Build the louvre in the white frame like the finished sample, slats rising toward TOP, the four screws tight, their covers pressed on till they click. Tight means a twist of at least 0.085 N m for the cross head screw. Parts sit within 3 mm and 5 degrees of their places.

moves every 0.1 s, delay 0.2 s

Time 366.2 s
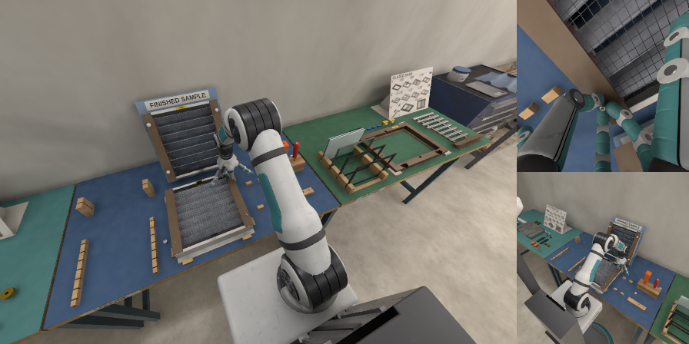C550 R462691411500600500460500592007t500489646i608464633m507509646r493510646l391465633e498561343

hold
hold
hold
R502499499
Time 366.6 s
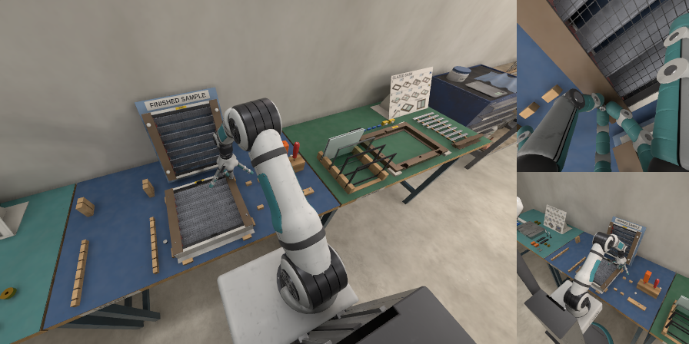C550 R462690411500600500460500592007t500489646i608464633m507509646r493510646l391465633e498561343

hold
hold
hold
R502499499m499499500
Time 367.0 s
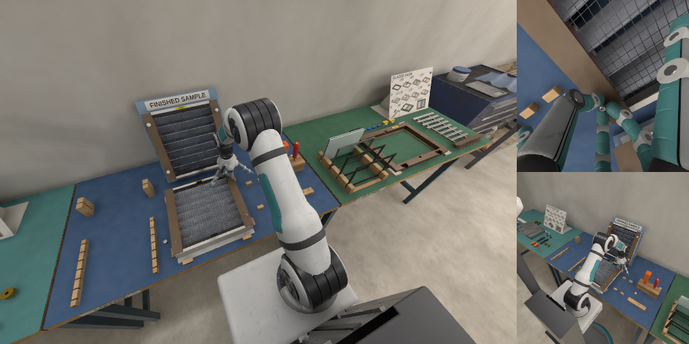C550 R462690411500600500460500592007t500489646i608464633m507509646r493510646l391465633e498561343

R502499498
Rt500501499
hold
hold
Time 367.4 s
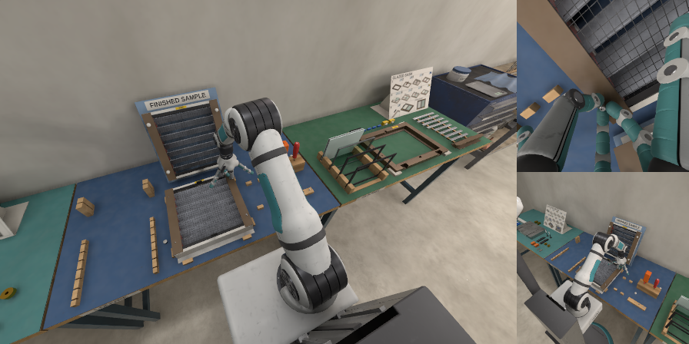C550 R462690411500600500460500592007t500489646i608464633m507509646r493510646l391465633e498560342

Rt500501500m499499499
R501500500r500499500
hold
R502500499
